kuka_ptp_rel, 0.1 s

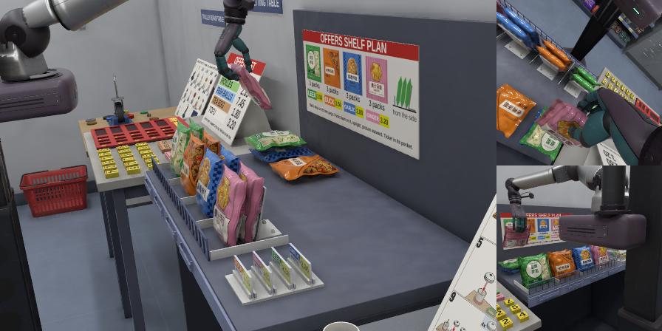R joints 21 69 68 68 -53 89 -140, 612 95 270, 41 0 -91, -91 1 -41, 27, tips 17 25 124, 21 67 125, 4 67 125, -13 66 122, -27 64 109. Torso joints 889. Base. Camera 118 -1546 527, 27 92 -30, 95 -31 -8

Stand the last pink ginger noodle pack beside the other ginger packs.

PTP_REL {A1 1.71, A2 -0.58, A3 -0.09, A4 1.01, A5 1.47, A6 -0.18, A7 3.43}
GRIP(12.0)
SET_thumb({thumb_x -1.1, thumb_y -0.2, thumb_z 0.1})
SET_little({little_x 0.4, little_y 1.3, little_z 0.6})
